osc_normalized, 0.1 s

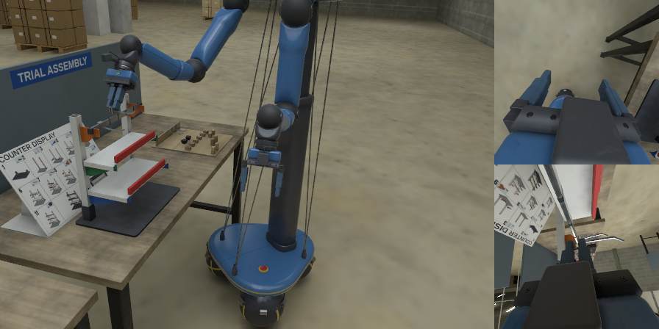R 692 68 1135, 44 43 -79, -69 72 0, 12. L 379 513 963, 24 25 -94, 77 -64 3, 94. Base. Camera 963 1387 1537, -47 -77 -42, -86 50 4

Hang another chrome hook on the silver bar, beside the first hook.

[0.020, 0.027, -0.009, 0.000, 0.000, 0.000, 1.00, 0.000, 0.000, 0.000, 0.000, 0.000, 0.000, -1.00, 0.000, 0.000, 0.000]
